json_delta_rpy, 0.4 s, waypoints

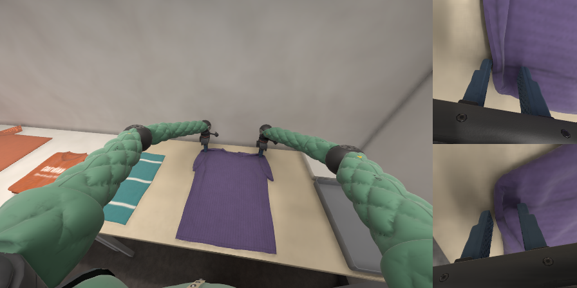R 975 -218 30, -10 0 -100, -100 0 10, 31. L 973 205 32, -9 0 -100, -100 1 9, 33. Base. Camera 154 11 821, 74 10 -66, 13 -99 0

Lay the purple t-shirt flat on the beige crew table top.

{"right": {"position": {"x": 6.6, "y": -0.2, "z": 4.6}, "rotation": {"roll": 0.2, "pitch": -1.3, "yaw": 0.0}, "grip": 0.46}, "left": {"position": {"x": 6.9, "y": 0.4, "z": 4.9}, "rotation": {"roll": 0.1, "pitch": -1.0, "yaw": 0.0}, "grip": 0.46}, "base": {"forward": 0.1, "left": 0.0, "turn_left": 0.0}}
